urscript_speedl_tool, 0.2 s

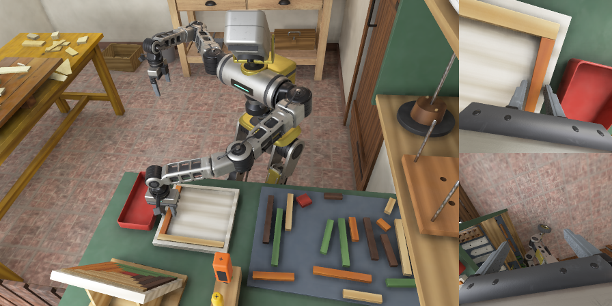R -393 874 1299, 0 100 0, 27 0 96, 110. L -314 1012 677, 0 100 -1, -98 0 18, 34. Base. Camera 1049, -6 72 69, 100 8 0

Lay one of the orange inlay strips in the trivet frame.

speedl(in_tool([0.000, 0.000, 0.000, 0.00, 0.00, 0.00]), a=5) # right
rq_move(0) # right
speedl(in_tool([0.004, -0.002, 0.001, 0.00, 0.00, 0.00]), a=5) # left
rq_move(172) # left
set_base([0.000, 0.000, 0.00])
